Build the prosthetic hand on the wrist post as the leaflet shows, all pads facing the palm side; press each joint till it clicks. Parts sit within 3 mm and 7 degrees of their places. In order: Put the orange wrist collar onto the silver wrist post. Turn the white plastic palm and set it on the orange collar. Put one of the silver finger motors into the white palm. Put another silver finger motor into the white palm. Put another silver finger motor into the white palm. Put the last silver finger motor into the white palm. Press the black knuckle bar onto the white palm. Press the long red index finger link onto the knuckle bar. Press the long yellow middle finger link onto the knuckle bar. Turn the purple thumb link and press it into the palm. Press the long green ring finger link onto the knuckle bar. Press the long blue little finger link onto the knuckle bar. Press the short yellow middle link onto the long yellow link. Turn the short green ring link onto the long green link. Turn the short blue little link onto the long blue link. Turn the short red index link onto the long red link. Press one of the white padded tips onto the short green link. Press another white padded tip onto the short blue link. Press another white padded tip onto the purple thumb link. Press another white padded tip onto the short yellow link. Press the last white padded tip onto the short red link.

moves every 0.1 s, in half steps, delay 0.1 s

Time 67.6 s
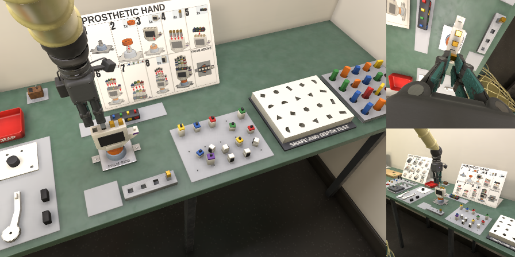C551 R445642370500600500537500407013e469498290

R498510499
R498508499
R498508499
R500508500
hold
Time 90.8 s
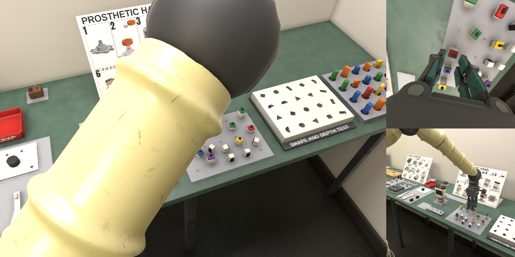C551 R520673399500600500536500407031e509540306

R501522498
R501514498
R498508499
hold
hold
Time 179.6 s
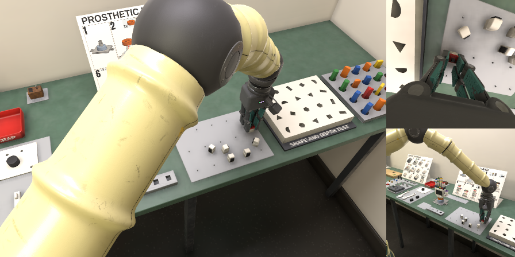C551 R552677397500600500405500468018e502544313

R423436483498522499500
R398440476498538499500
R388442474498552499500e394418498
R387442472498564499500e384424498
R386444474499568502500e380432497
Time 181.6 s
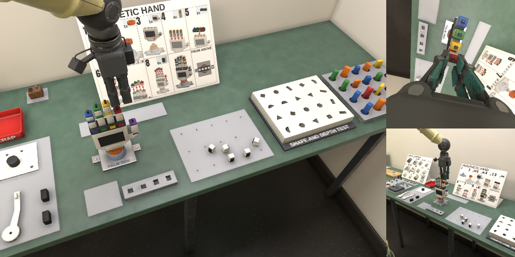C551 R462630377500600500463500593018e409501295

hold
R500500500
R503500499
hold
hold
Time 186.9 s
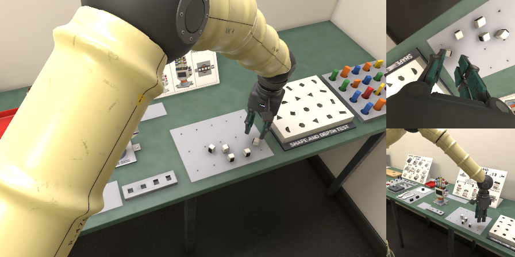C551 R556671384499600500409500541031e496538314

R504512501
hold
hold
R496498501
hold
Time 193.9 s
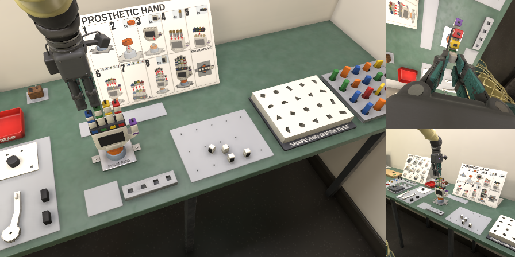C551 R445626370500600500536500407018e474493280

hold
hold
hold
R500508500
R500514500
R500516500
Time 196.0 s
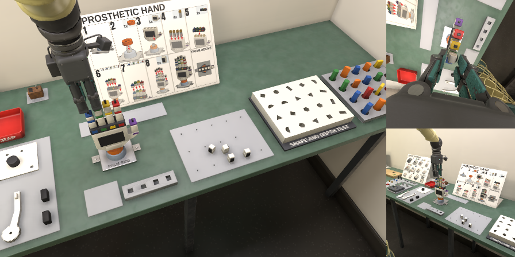C551 R445625370500600500536500407028e475493280

R540448502
R566470507500502500500
R590500509500508500503
R604530512500522500500e532516505
R609550512500534500500e522520516
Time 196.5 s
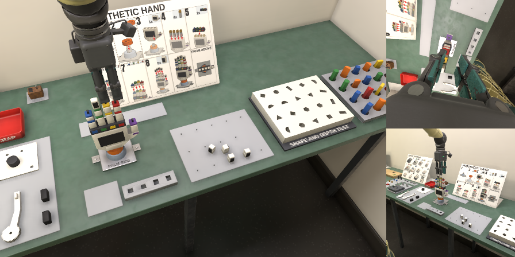C551 R465621372499600500529500404031e485494275

R607560511501544498500e516524525
R607564509501552498500
R607566509501554498500
R605566510501554498500
R600570511501554498500
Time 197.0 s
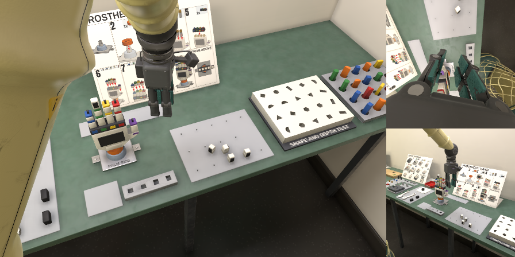C551 R494638375499600500484500401031e490502283

R597576509501554498500
R588586509501554498500
R578594509501550498500
R559592507501538498500
R539584504501526498500
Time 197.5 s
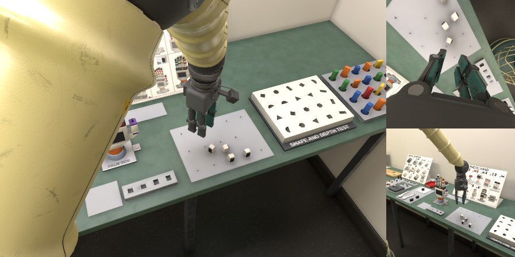C551 R516661377499600499442499418031e496516296

R519564500501514498500
R506544500
R500526500
R498516499
R497506501
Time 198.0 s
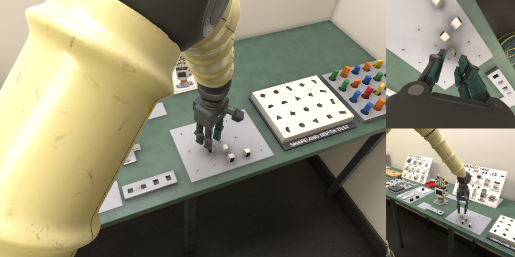C551 R519673377500600500437500422031e497523302

hold
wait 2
R498500499
hold
R499500497
R501500498
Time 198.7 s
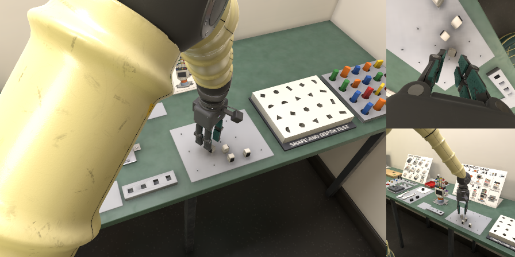C551 R519673377500600500437500422031e497524302

hold
hold
R501500498
hold
R499508497
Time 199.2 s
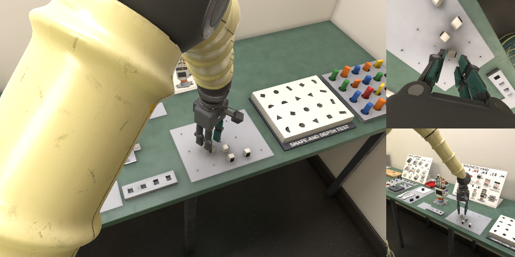C551 R519674377500600500437500422031e497524302

R498518499
R500526500
R499526502
R500520500
R498512499
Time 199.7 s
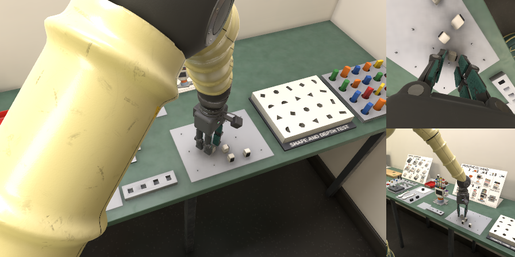C551 R519680377500600499437500422031e498528305

hold
R497500501
R497498501502500501479
hold
hold
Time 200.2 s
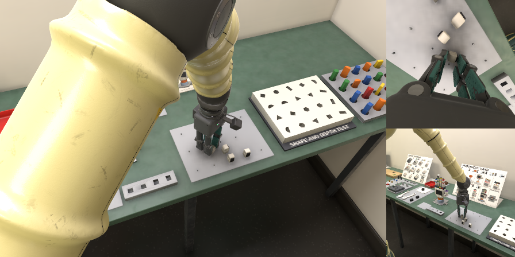C551 R519680377500600500437500422018e498528305

hold
R501498498
hold
hold
hold
hold
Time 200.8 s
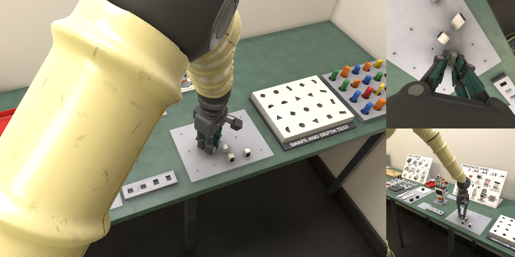C551 R519680377500600500437500422018e499528304

hold
hold
R497498501
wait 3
R500484500
R498464499
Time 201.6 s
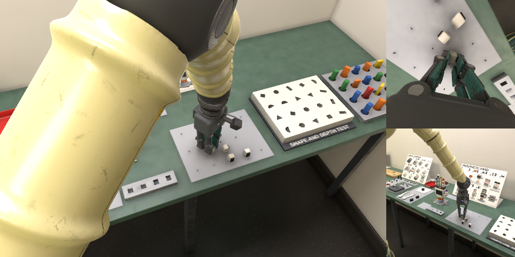C551 R519680377500600500437500422018e498527304

R498432499
R496406499
R492386499
R482380498
R460388494498494499500
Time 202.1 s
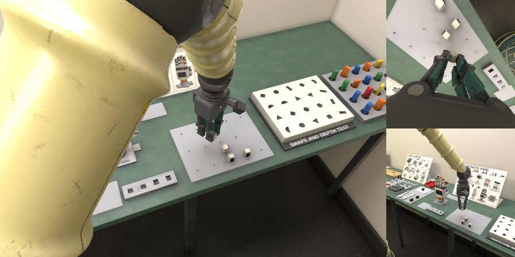C551 R518658377500600501437501422018e495513293

R431400490498484499500
R407418487498470499500
R392434486498462499500e455452467
R386444486497456501500e460458469
R385444488497454501500
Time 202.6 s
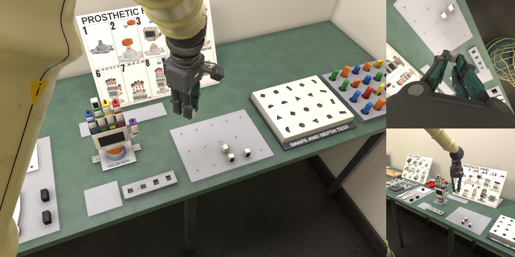C551 R496635374501600501457501410018e483498282

R386446486499454502500
R384444486499454502500
R384444486499452502500
R384446486497452501500
R385446488499454502500
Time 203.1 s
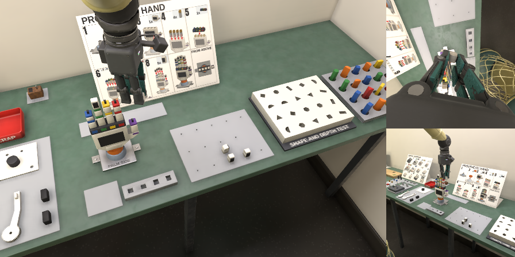C551 R466620371501600500499500400018e476490273

R388452487499456502500
R402476488499464502500
R422506491499472502500
R448542496499480502500
R473564499499486502500
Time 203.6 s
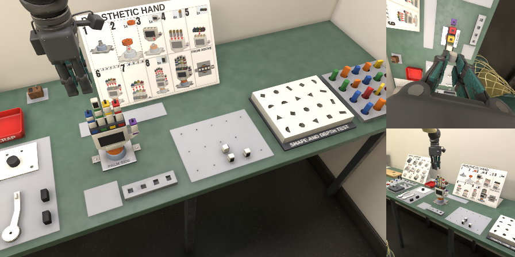C551 R441614368500600500532500405018e471489274

R490562498
R498546499500498500500
R498528499
R498516499
hold
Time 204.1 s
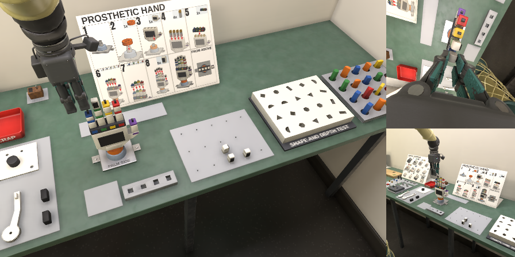C551 R439627368500600500536500407018e470492281

hold
hold
R501500498
hold
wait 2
R500504500
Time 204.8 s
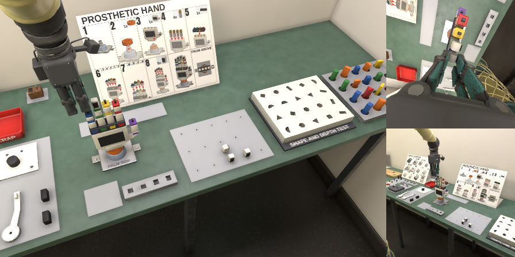C551 R439627368500600500536500407018e471492281

R500508500
R500508500
R498508499
R498508499
R498510499
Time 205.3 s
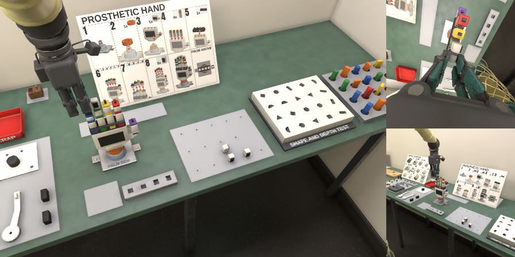C551 R439629368500600500536500407018e470493282

hold
hold
hold
R500508500
R500512500
R500516500
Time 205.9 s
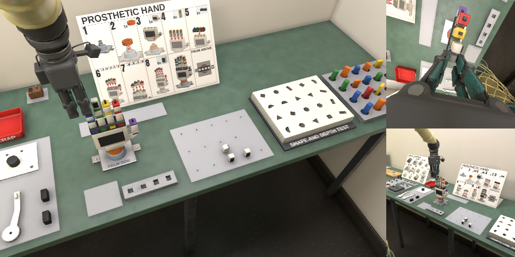C551 R439631368500600500536500407018e470494283

R500516500
hold
hold
R500506500499500502514
R498504499499500502510
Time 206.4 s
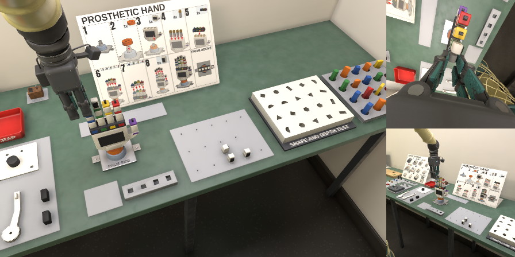C551 R439632368501600500536500407018e470494283

R500502500
R500494500
R500482500
R500468500
R506440500
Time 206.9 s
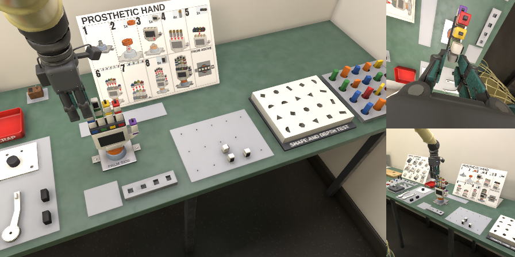C551 R439630368500600500536500407028e471493281

R513418500
R529416502
R551434506
R575474510498502499500
R591512512500510500500e536512496
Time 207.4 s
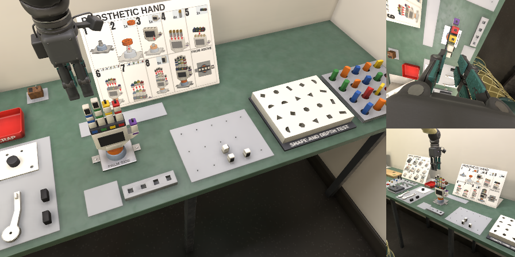C551 R448612369500600500536501407028e479490271

R598546512500526500500
R598564510501542498503
R598572510501556498500
R598576512501564498500
R598576512501568498500
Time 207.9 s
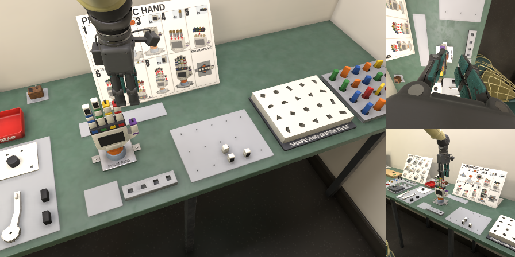C551 R474626372499600500502500400031e483495278

R596578511501568498500
R596576511501568498500
R596576511501568498500
R596576511501568498500
R594578511501566498500
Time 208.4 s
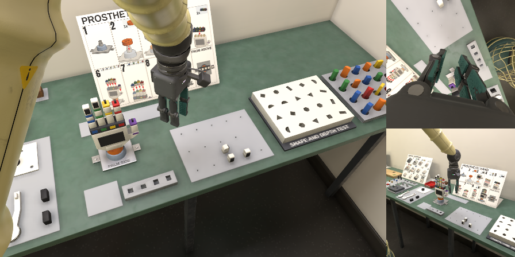C551 R500647375500600500443499418031e485506291

R593578513503564499500
R591576512503560499500
R581568510501546498500
R567560507501528498500
R549544505501514498500
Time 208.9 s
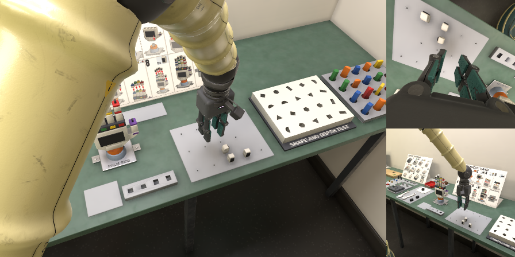C551 R524667378499600499410499456031e493521303

R533530503
R516518502501502498500
R508512501
hold
hold
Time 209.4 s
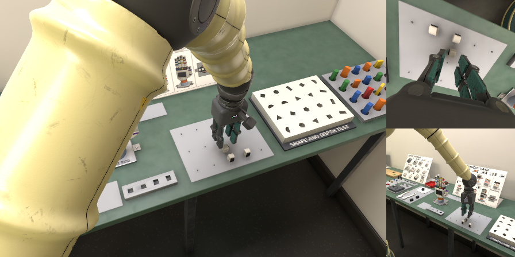C551 R531673378500600499408500461031e496526305

hold
R498508499
R498518499
R497526501
R497526501
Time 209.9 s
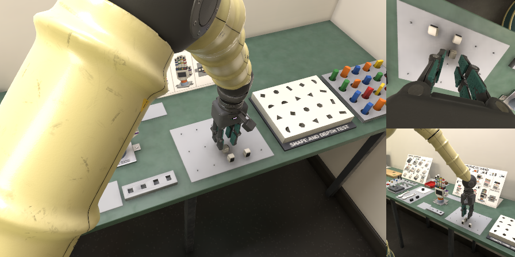C551 R531676378500600500408500461031e496528307

R498520499
R498512499
R498504499502500501500
hold
hold
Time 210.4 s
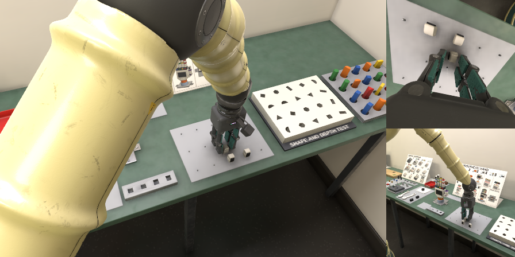C551 R531680378500600500408500461031e497530308

R499498502500500500479
hold
R501500498
hold
hold
